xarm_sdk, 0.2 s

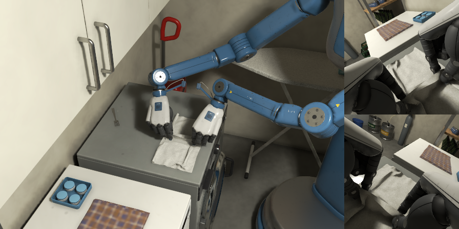R 735 -381 872, -18 12 -98, 59 80 -1, 0, tips 22 53 178, 24 73 178, 9 63 90, -14 59 80, -31 59 73. L 645 -296 872, 12 -17 -98, -80 -60 1, 0, tips 22 -53 177, 23 -74 179, 9 -64 89, -14 -60 80, -31 -59 72. Camera 1300 740 2044, -35 -68 -64, -89 46 0
right.set_servo_cartesian([734.7, -380.9, 871.8, -179.3, -12.5, 143.3])
right.set_gripper_position(0)
right.move_thumb(22.3, 52.6, 177.7)
right.move_index(23.6, 72.5, 178.3)
right.move_middle(9.3, 63.3, 89.9)
right.move_ring(-14.0, 59.2, 80.3)
right.move_little(-31.1, 59.1, 72.5)
left.set_servo_cartesian([645.3, -296.0, 871.5, 179.6, -12.1, -53.4])
left.set_gripper_position(0)
left.move_thumb(22.0, -53.4, 177.3)
left.move_index(23.4, -74.1, 178.6)
left.move_middle(9.2, -63.9, 89.0)
left.move_ring(-14.5, -60.1, 79.8)
left.move_little(-31.3, -59.4, 72.4)

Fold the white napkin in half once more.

right.set_servo_cartesian([733.9, -381.0, 869.1, -179.5, -12.6, 143.4])
right.set_gripper_position(1)
right.move_thumb(24.3, 83.9, 165.9)
right.move_index(29.5, 43.6, 165.5)
right.move_middle(9.3, 63.7, 89.1)
right.move_ring(-15.0, 61.2, 79.3)
right.move_little(-30.3, 58.7, 72.3)
left.set_servo_cartesian([646.1, -294.6, 868.5, 179.9, -11.9, -53.4])
left.set_gripper_position(3)
left.move_thumb(25.1, -83.8, 165.5)
left.move_index(29.6, -43.4, 164.8)
left.move_middle(9.2, -64.1, 88.8)
left.move_ring(-14.4, -61.9, 79.2)
left.move_little(-30.6, -59.0, 72.4)
